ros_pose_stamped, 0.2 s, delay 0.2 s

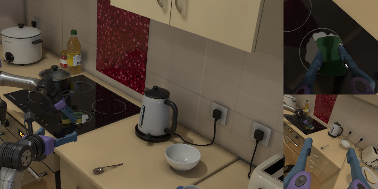R 403 -102 335, 30 93 -23, 95 -27 12, 100. L 305 564 29, 55 19 -82, 32 -95 0, 40. Camera 678 -1149 990, -2 90 -43, 100 5 6
right_pose: {position: {x: 0.4032, y: -0.1020, z: 0.3350}, orientation: {x: -0.602, y: -0.500, z: -0.524, w: 0.336}}
right_gripper: {position: 0.1000}
left_pose: {position: {x: 0.3045, y: 0.5642, z: 0.0291}, orientation: {x: -0.941, y: -0.153, z: -0.298, w: 0.051}}
left_gripper: {position: 0.0402}

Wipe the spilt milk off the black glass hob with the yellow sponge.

right_pose: {position: {x: 0.4037, y: -0.1017, z: 0.3353}, orientation: {x: -0.602, y: -0.500, z: -0.524, w: 0.336}}
left_pose: {position: {x: 0.3505, y: 0.5646, z: 0.0272}, orientation: {x: -0.942, y: -0.153, z: -0.296, w: 0.048}}
left_gripper: {position: 0.0387}
